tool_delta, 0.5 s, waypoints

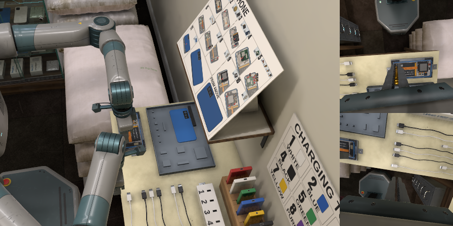R -121 1108 547, 0 100 0, 21 0 -98, 8. L -114 1158 780, 0 100 0, -28 0 96, 10. Base. Camera 1219, 4 79 62, 100 -5 0

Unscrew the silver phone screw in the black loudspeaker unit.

R500500500500500500501 L500500500500500647490 B500500500
